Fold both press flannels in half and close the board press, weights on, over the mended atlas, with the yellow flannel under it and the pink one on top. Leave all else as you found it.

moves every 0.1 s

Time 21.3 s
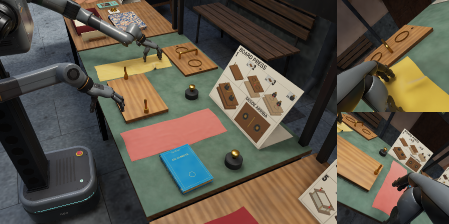C540 R437680472501600501596499529096t517487622i529606623m506607625r482607621e338625417 L475716634501600500407501463080t517501624i528405625m506404625r483405621e366638631

R527495525500500500500 L496491501500501500500
R529495529 L495492501500502500500
R526496533 L495492502500503500500
R523498535500499500500r500498500 L494493502t500499500r500501500
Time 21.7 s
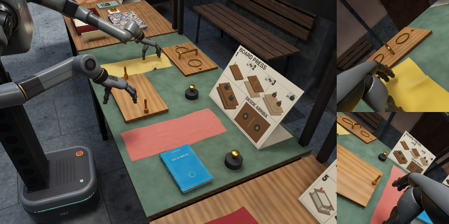C540 R449679485500600501596500529096t517487622i529606623m506607625r482607621e357631420 L473713635501600501406501465080t517501624i528405625m506404625r483405621e363637635

R520499536500498500500t500505501i500497501m500498500 L493494502500503500500i500501500m500501500
R517499538501498500500t500502501i500498501m500497500r500498500 L491494502500503500500t500498500i500502500m500502500r500502500
R514499540501497499500t500508502i500494502m500495500r500497500 L489494503500503501500t500495501i500503501
R512499540500496499500t500503501i500495501m500497500r500497500 L489494504499504501500t500498500i500502500m500502500r500502500
